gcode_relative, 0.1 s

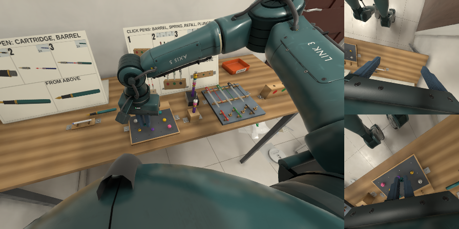R 404 -10 82, 0 0 -100, 34 94 0, 12. L 311 365 287, 0 0 -100, 0 100 0, 110. Base. Head -16 51. Camera 103 -21 478, 61 -18 -77, -28 -96 0

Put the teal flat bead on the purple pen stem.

T1 G91 G1 X3.0 Y-18.4 Z12.5 A0.0 B0.0 C0.0 S0.2
